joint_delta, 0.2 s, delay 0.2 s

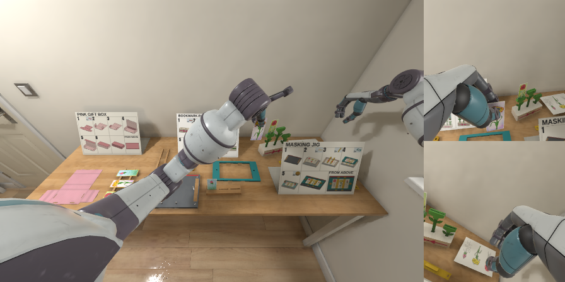R joints 78 41 -47 60 68 -66 -11, 916 -402 364, 6 1 -100, 94 34 6, 26, tips 21 35 153, 30 81 155, 5 81 154. L joints 51 15 -34 124 10 -108 78, 652 -3 413, 30 -41 -86, -87 -48 -8, 0, tips 21 -50 152, 30 -64 154, 6 -67 154. Torso joints 564. Base. Head 19 42. Camera 114 27 751, 71 24 -66, 33 -95 0

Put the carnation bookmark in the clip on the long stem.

R500500500500500500500501t500500500i500500499m500499500 L617480449347529545549500t505466484i498523488m501510495 B500500500
